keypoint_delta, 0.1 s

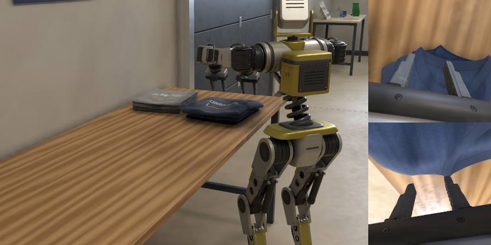R 339 562 2425, 16 93 34, -91 0 42, 50. L 182 561 2499, 16 93 34, 91 0 -42, 50. Base. Camera 1457, 0 29 96, 100 1 0

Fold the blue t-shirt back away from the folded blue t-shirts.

R500503500497501502505501498 L499505499496499502504499499 B500500500
